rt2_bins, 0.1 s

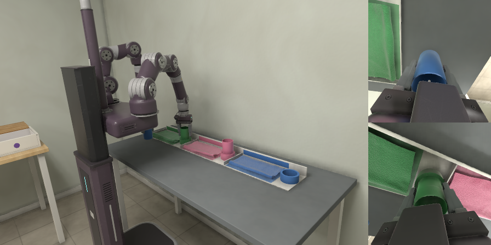R 445 0 69, 0 -1 -100, 53 -85 1, 58. L 268 157 108, 0 0 -100, -100 1 0, 57. Base. Camera -525 -1181 593, 61 74 -28, 76 -65 -7

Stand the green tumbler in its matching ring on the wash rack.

0 128 128 126 128 128 128 127 128 128 128 128 128 128 126 128 128 128
